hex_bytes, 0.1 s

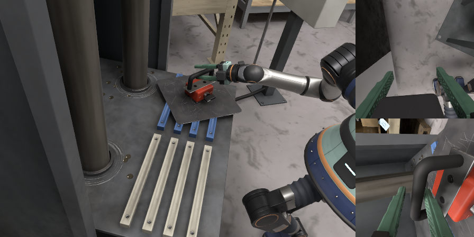R 150 673 977, -80 37 48, 24 92 -31, 33. L 230 547 -9, 0 100 0, -28 0 96, 80. Camera 1334, 7 69 72, 100 -10 0

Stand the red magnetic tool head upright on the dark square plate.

8038017F880080080087A800800800800800800000
